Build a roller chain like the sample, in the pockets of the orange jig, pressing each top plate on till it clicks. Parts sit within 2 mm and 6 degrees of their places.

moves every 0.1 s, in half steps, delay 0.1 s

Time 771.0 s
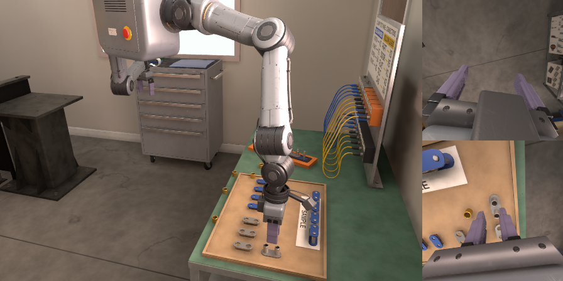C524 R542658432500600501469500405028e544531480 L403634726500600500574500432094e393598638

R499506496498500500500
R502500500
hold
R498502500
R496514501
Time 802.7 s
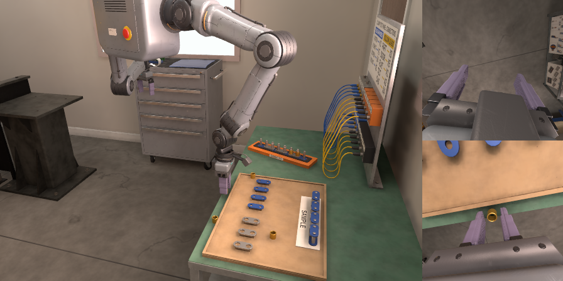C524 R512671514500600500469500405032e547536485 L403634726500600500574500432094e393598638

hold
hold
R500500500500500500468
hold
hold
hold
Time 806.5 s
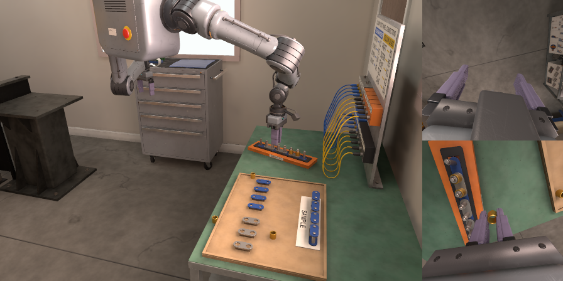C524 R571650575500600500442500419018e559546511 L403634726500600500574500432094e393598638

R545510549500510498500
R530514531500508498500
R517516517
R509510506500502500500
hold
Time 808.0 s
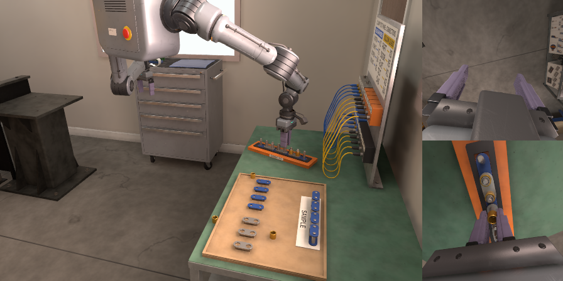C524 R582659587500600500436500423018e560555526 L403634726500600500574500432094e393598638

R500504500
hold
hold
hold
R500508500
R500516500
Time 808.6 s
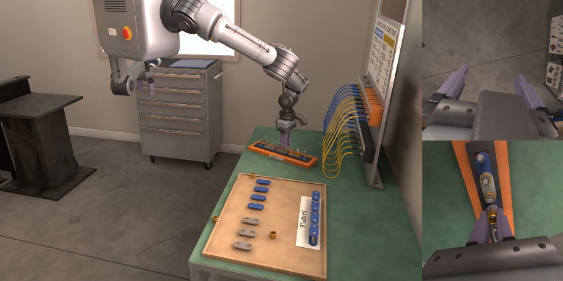C524 R582660587500600500436500423018e559556526 L403634726500600500574500432094e393598638

R498520500
R500518500
R500514500
R500508500500500500515
R500504500500500500512
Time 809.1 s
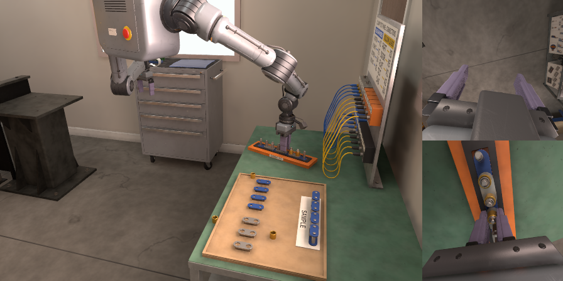C524 R582665587500600500436500423018e558558528 L403634726500600500574500432094e393598638

R500502500
hold
hold
hold
hold
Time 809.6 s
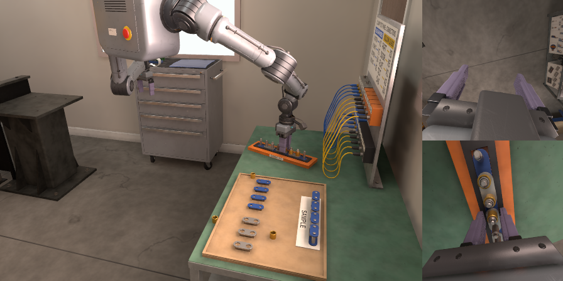C524 R582665587500600500436500423030e558558528 L403634726500600500574500432094e393598638

hold
R500490500
R500476500
R502466500
R499462496500500500505
R494464479
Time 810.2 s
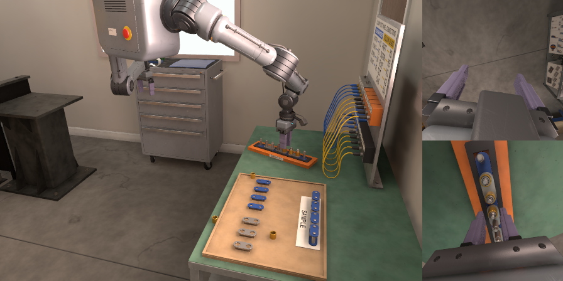C524 R582660587500600500436500423030e559556526 L403634726500600500574500432094e393598638

R488470455
R481480426
R475486407500500500505
R474492399500500500497
R474496397
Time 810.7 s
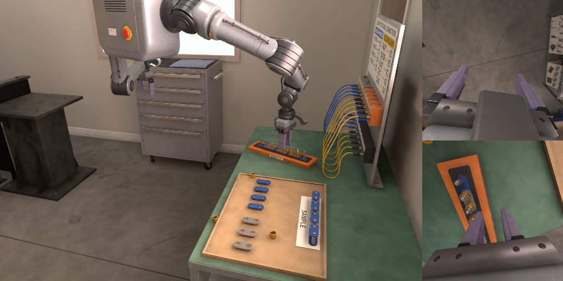C524 R577653569501600500436500424035e559547510 L403634726500600500574500432094e393598638

R474498397
R472498397
R474500397
R474500397
R474500397
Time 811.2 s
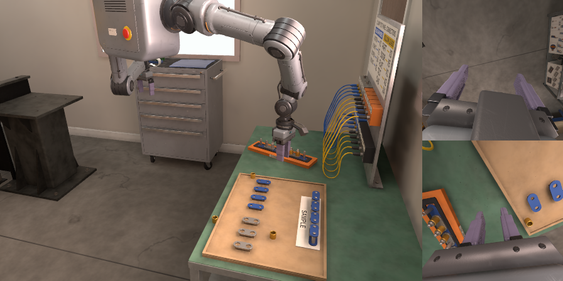C524 R569653537500600500436500424032e553527490 L403634726500600500574500432094e393598638

R474500397
R474500397
R474500397
R474500397
R474500397
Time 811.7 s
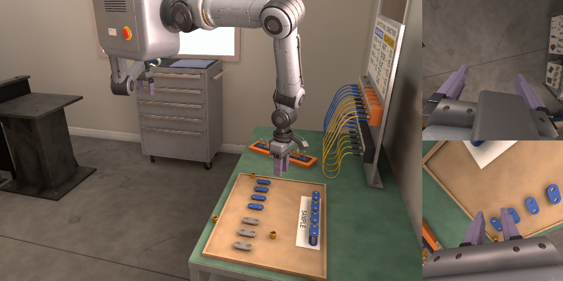C524 R562653511500600500436500424032e550514485 L403634726500600500574500432094e393598638

R474500397
R472500397e490478492
R474500397e493488493
R474502397e495496495
R474504397
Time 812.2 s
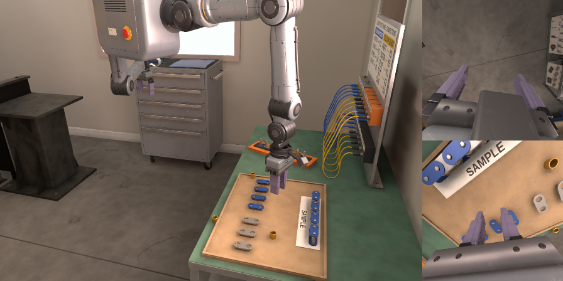C524 R555653482500600500436500424032e548507483 L403634726500600500574500432094e393598638

R474508399
R474512399
R475518407
R478524423
R484530442
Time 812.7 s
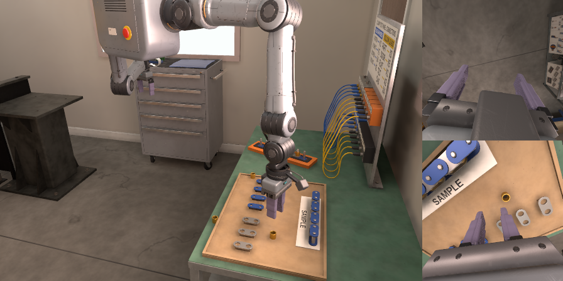C524 R548656455500600500436500424032e548514482 L403634726500600500574500432094e393598638

R490530465
R495526485
R499514496
hold
hold
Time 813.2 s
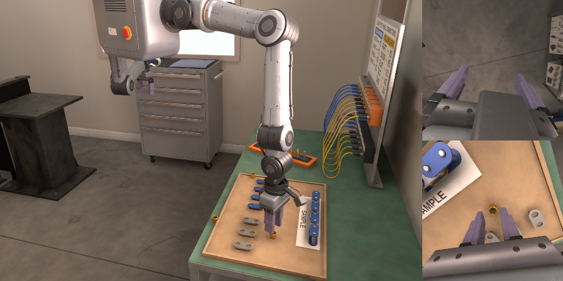C524 R546662448500600500436500424032e546524481 L403634726500600500574500432094e393598638

R502512498
R501524496
R500528498
R500524498
R500518500
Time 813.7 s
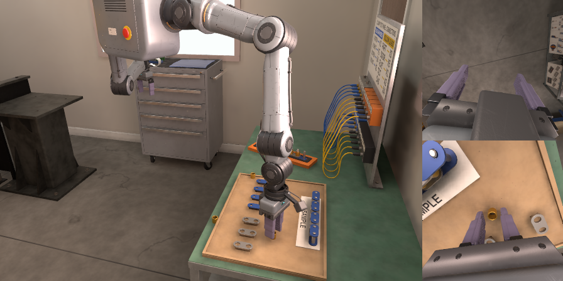C524 R546668448500600500436500424032e545530481 L403634726500600500574500432094e393598638

R500512500
R500506500
hold
hold
R500500500500502500468
hold
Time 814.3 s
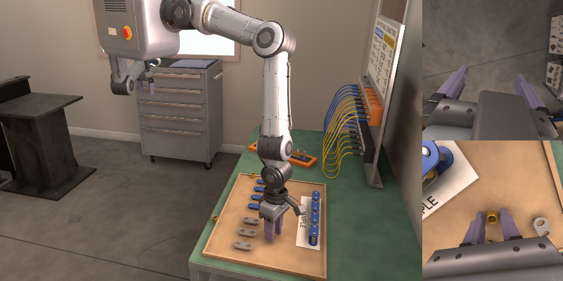C524 R546669448500600500435500424032e545531482 L403634726500600500574500432094e393598638

hold
hold
hold
hold
hold
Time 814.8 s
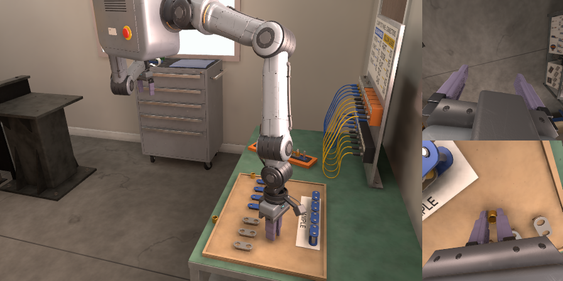C524 R546669448500600500435500424019e545531482 L403634726500600500574500432094e393598638

hold
R500496500
R500488500
R502476500
R502466500
R500466500
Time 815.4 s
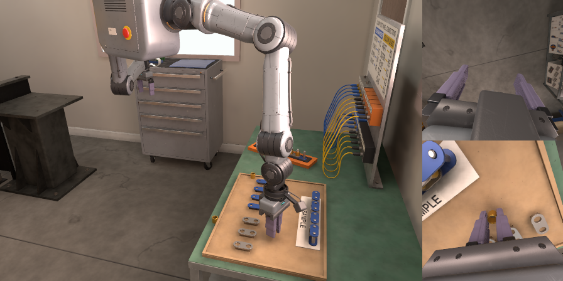C524 R546665448500600500435500424018e546528481 L403634726500600500574500432094e393598638

R500474500
R500484500
hold
hold
hold
R502482510
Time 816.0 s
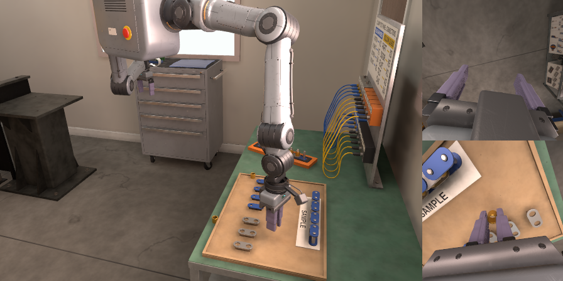C524 R546660448500600500435500424018e547522481 L403634726500600500574500432094e393598638

R504464522
R513458549
R515462574
R518474592
R519484598
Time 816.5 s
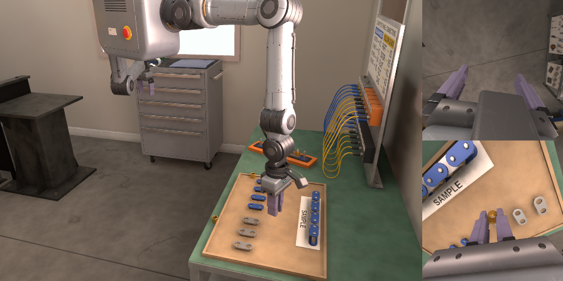C524 R549651461501600500435500424018e548508482 L403634726500600500574500432094e393598638

R520490602
R522494602
R522498602
R520500600
R520500600
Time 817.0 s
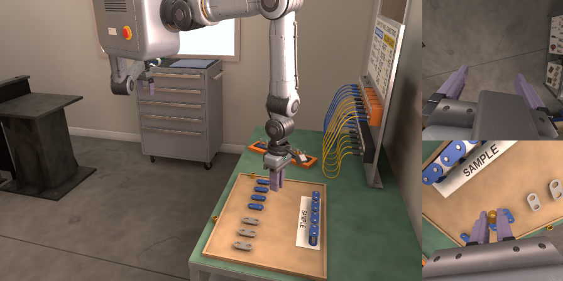C524 R554649489500600500435500424018e548505483 L403634726500600500574500432094e393598638

R522500602
R522500602
R520500602500498500500
R520500602
R522500600
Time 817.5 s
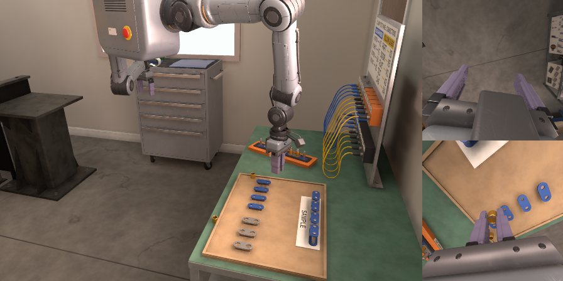C524 R560649514500600500435500424018e550511484 L403634726500600500574500432094e393598638

R522500600
R520500602
R520500602
R520500600
R522500600e519564551
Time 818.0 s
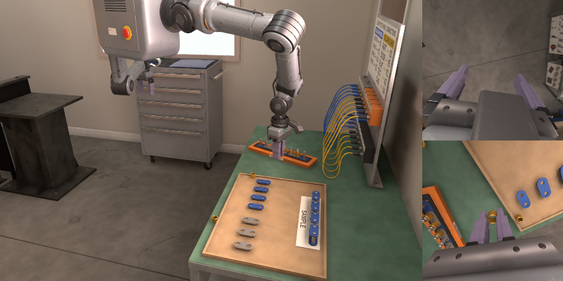C524 R566649543500600500436500424018e553528490 L403634726500600500574500432094e393598638

R522502600
R522502602
R520504600
R519504598
R519506594
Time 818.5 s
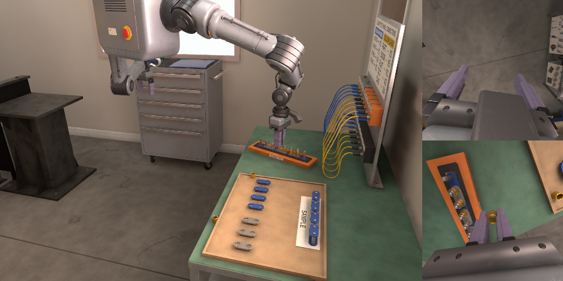C524 R572650571500600500436500424018e558545507 L403634726500600500574500432094e393598638

R516510578
R513512563
R509514541
R504514524
R502510510
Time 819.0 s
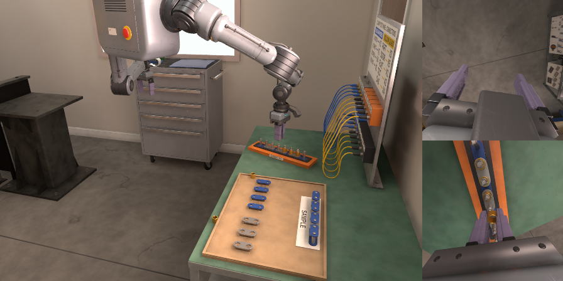C524 R576653590500600500436500424018e559555525 L403634726500600500574500432094e393598638

hold
hold
hold
R500510498
R500520498
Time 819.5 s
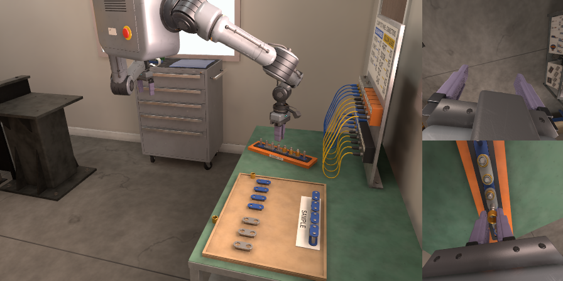C524 R576654592500600500436500424018e559555526 L403634726500600500574500432094e393598638

R498520500
R500516502
R500512502
R500508500
R500506500
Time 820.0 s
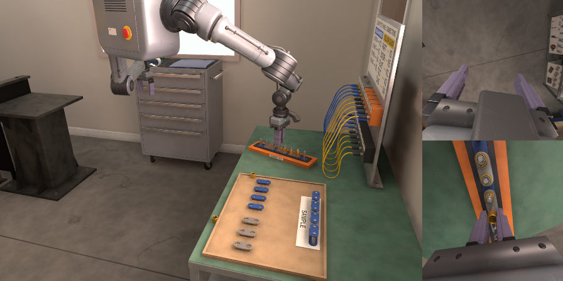C524 R576659592500600500436500423018e558557528 L403634726500600500574500432094e393598638

R500506500
R500504500
hold
hold
R500508500
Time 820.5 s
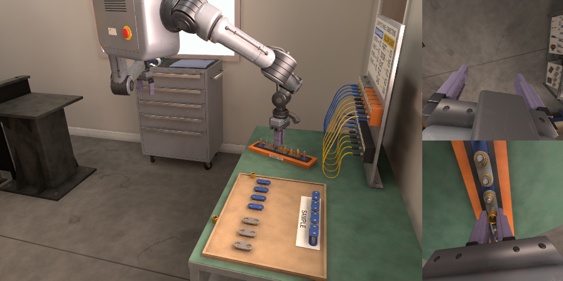C524 R576660592500600500436500424018e558558528 L403634726500600500574500432094e393598638

R500516500
R500520498
R500520500
R500514500
R500508500500500500514
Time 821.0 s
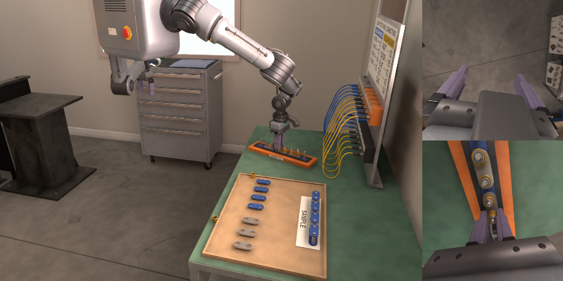C524 R576664592500600500436500424018e557560529 L403634726500600500574500432094e393598638

R500504500500500500512
R500504500
hold
hold
hold
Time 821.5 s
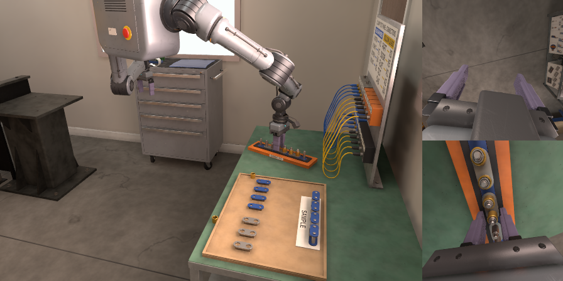C524 R576665592500600500436500423030e557560530 L403634726500600500574500432094e393598638

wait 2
R500488500
R500474500
R500466500
R497464496500502500497
R489468486500510500507
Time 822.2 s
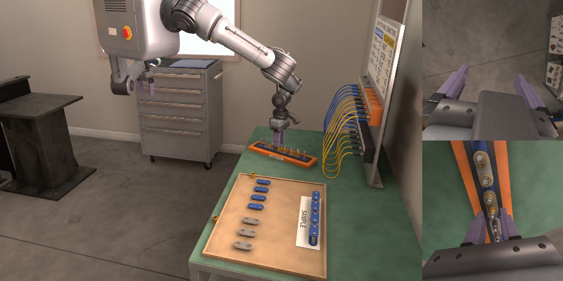C524 R576659592500600500435500424030e558558528 L403634726500600500574500432094e393598638

R482476469500522500500
R469486449500530502500
R458490436500534502500e496472434
R453494427500536500500
R452496425500538500500
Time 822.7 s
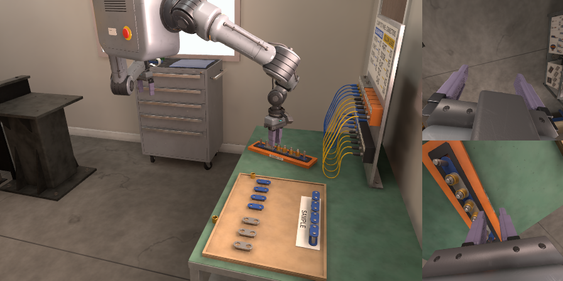C524 R568654579500600500418500442027e558553516 L403634726500600500574500432094e393598638

R452498425500538502500
R452498425500536502500
R452500425500536500500
R452504425500538500500
R452506425500536502500
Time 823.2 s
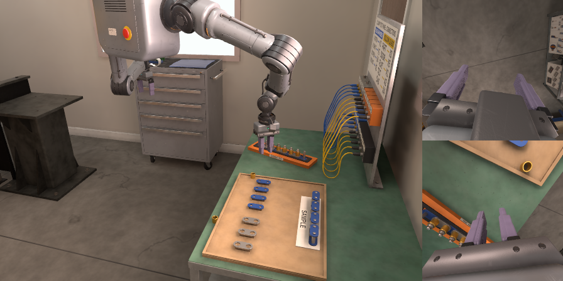C524 R553654556500600500402500479027e554540495 L403634726500600500574500432094e393598638

R455508427500536500500
R458512432500536500500
R461516438500536500500
R469520451502538500500
R477524463502536500500
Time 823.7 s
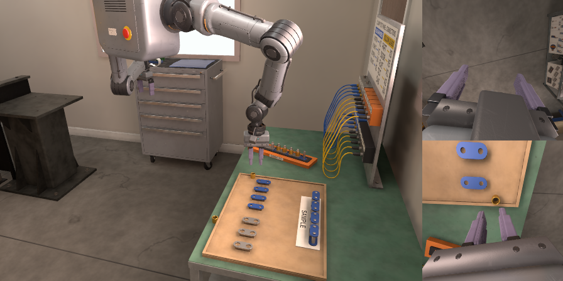C524 R542657539500600500401501511027e551532489 L403634726500600500574500432094e393598638

R486524480500528502500
R494520491500520502500
R498510498500510500500
hold
R500500500
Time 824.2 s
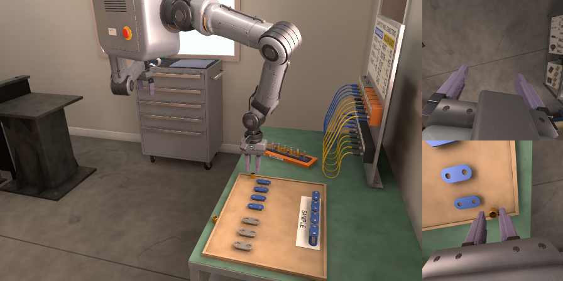C524 R540662535500600500405500531027e550533488 L403634726500600500574500432094e393598638

R500500500500500500500
R500502500500500500505
R502512502
R503524506
R501526506
R500524502
R500520500
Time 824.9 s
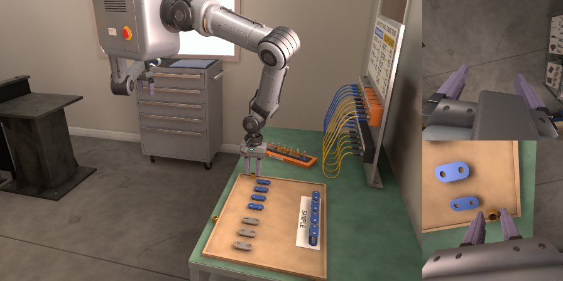C524 R540666536500600500405500531032e550537489 L403634726500600500574500432094e393598638

R500514500
R500506500
hold
R500500500500500500468
hold
hold
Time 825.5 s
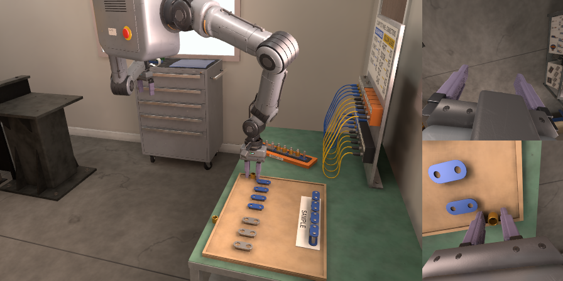C524 R540669536500600500405500530032e549540489 L403634726500600500574500432094e393598638

hold
hold
hold
hold
R500492500
R500482500
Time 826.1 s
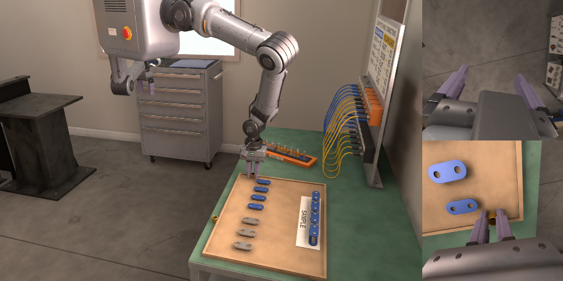C524 R540669536500600500405500530018e549540489 L403634726500600500574500432094e393598638

R502472500
R500466500
R500470500
R500478500
R500488500
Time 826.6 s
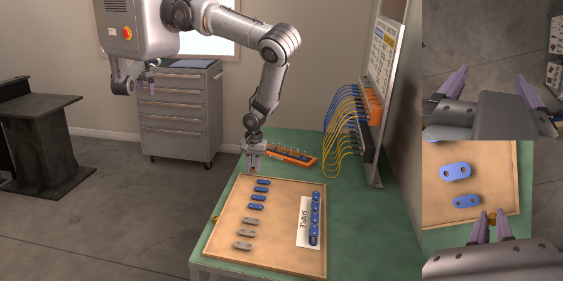C524 R540662536500600500405500531018e550534488 L403634726500600500574500432094e393598638

hold
hold
R501484506500490500500
R506466513500478500500
R520460535500470500500
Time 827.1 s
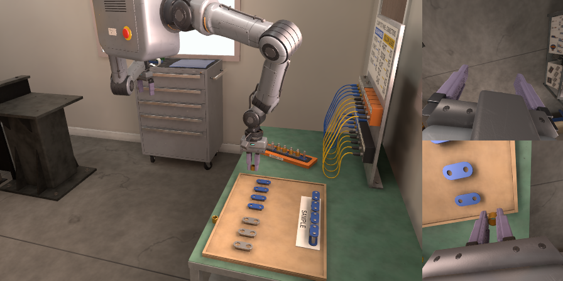C524 R540658537500600500403500525018e551530488 L403634726500600500574500432094e393598638

R531462558500466500500
R535472573500464500500
R538482579498462500500
R541488582498462500500
R543492584500464500500e515552552
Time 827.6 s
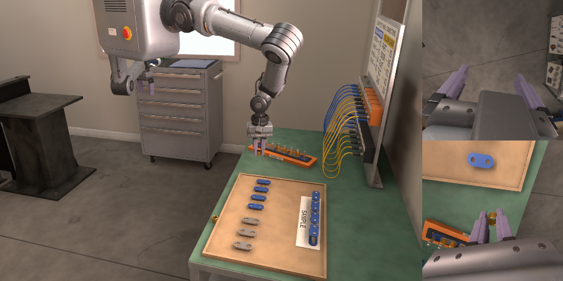C524 R548650552500600500400500495018e553536492 L403634726500600500574500432094e393598638

R543498584500464500500
R543500584500462498500
R541502584500462498500
R541502582500464500500
R540504578500464500500
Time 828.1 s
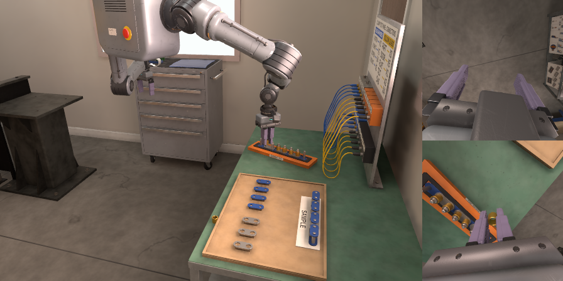C524 R561650578500600500410500456018e557552513 L403634726500600500574500432094e393598638

R537508571500464500500
R529510560500464498500
R523512547502464498500
R515514530502470500500
R509514517500480500500
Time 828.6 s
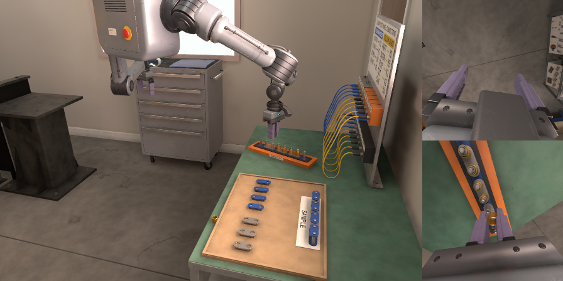C524 R570652595500600500430500428018e559557527 L403634726500600500574500432094e393598638

R503508508500490500500
R502502502
hold
hold
R498510500
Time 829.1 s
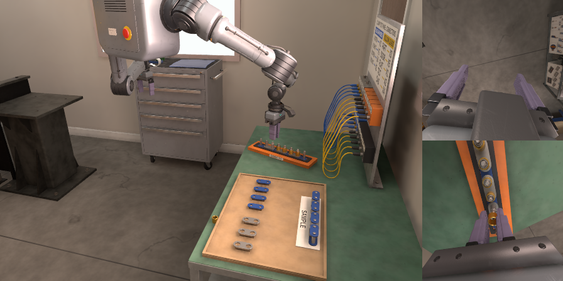C524 R571654596500600500435500424018e559557529 L403634726500600500574500432094e393598638

R498520500
R498520500
R500516500
R500512500
R500508500
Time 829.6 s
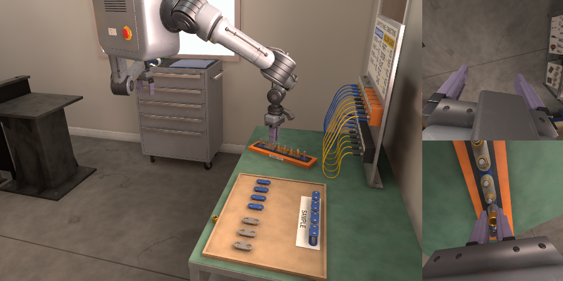C524 R571658596500600500435500424018e558559530 L403634726500600500574500432094e393598638

R500506500
R500506500
R500504500
R500502500
hold
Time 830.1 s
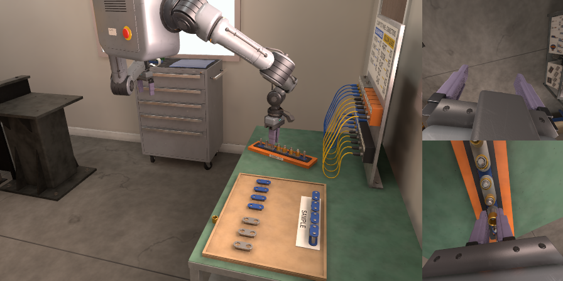C524 R571660596500600500435500424018e557560530 L403634726500600500574500432094e393598638

hold
R500508500
R500516500
R498520500
R498518500
R500514500
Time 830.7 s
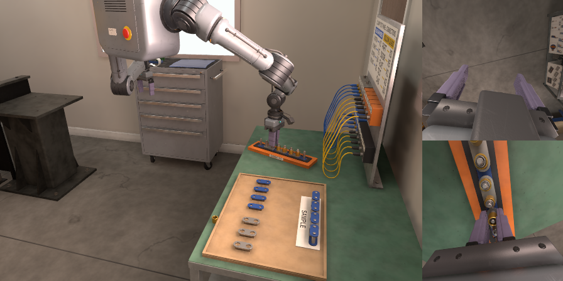C524 R570663596500600500435500424018e557561531 L403634726500600500574500432094e393598638

R502510500500500498514
R500504500500500498512
R500502500500500500500
hold
hold
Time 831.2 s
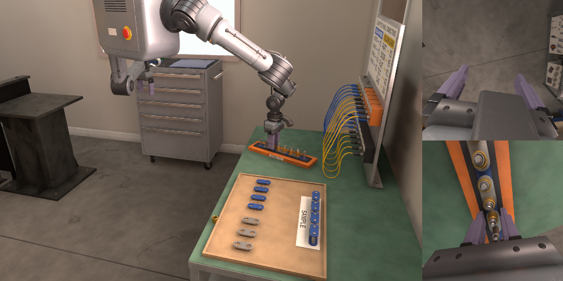C524 R570665596500600500435500424032e556562532 L403634726500600500574500432094e393598638

hold
hold
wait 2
R500488500
R500476500
R500466500
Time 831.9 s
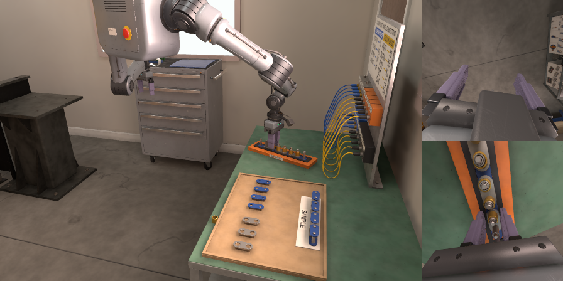C524 R570662596500600500435500424030e557561531 L403634726500600500574500432094e393598638

R497462496500500500505
R489466482500498500500
R479472459500496500500
R464478433500494500500
R452484415500492500497
